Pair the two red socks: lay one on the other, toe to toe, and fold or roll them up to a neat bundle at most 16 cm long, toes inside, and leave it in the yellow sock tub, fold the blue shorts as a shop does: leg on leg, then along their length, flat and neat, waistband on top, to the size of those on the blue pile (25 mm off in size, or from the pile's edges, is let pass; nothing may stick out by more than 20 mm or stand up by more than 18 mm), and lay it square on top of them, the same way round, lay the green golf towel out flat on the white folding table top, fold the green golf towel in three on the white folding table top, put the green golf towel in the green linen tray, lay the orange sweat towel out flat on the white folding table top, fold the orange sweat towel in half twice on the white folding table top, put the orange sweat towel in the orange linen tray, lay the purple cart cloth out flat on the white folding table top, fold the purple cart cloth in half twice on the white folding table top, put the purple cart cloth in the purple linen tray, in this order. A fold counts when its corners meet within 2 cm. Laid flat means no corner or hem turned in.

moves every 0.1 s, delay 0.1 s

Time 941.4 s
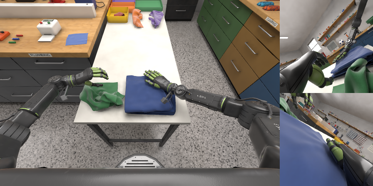C555 R524654373468587536444451567029t555604574i527643597m504653602r483645597l460623585e600589290 L451625360573564524439577480050t515486624i521420625m504421625r487420622l472418610e397595275 E500555

R500503500
R501504499
R501504499501500499500
R501504499
R500503500
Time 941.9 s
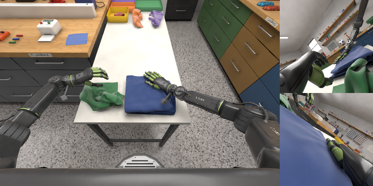C555 R524656373468587537443451567029t555604574i527643597m504653602r483645597l460623585e598594288 L451625360573564524439577480050t515486624i521420625m504421625r487420622l472418610e397595275 E500555

R500504499
R500504499
R500504499
hold
R500502499
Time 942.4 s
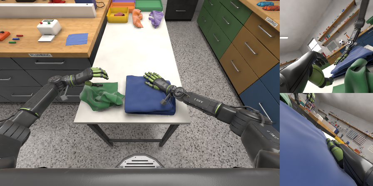C555 R524658374468587537443451567029t556604574i527643597m504653602r483645597l460623585e596597287 L451625360573564524439577480050t515486624i521420625m504421625r487420622l472418610e397595275 E500555

hold
hold
R500499499
hold
hold
